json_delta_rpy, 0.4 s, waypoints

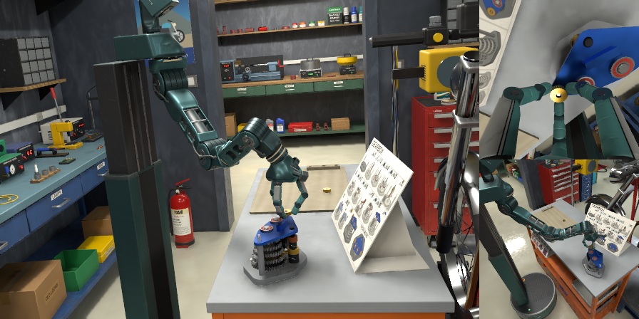R 557 -279 134, 0 0 -100, -92 -39 0, 28, tips 0 -23 152, 19 11 152, -20 11 152. Base. Camera 972 -1595 633, -37 90 -24, 93 36 -9

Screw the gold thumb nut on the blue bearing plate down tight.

{"arm": {"position": {"x": -0.8, "y": 3.3, "z": 7.2}, "rotation": {"roll": -0.1, "pitch": 0.1, "yaw": 13.4}, "grip": 0.42, "thumb": {"thumb_x": 0.0, "thumb_y": -18.6, "thumb_z": 0.0}, "index": {"index_x": 17.9, "index_y": 10.1, "index_z": 0.1}, "middle": {"middle_x": -15.5, "middle_y": 8.8, "middle_z": 0.0}}, "base": {"forward": -0.2, "left": 0.0, "turn_left": 0.0}}
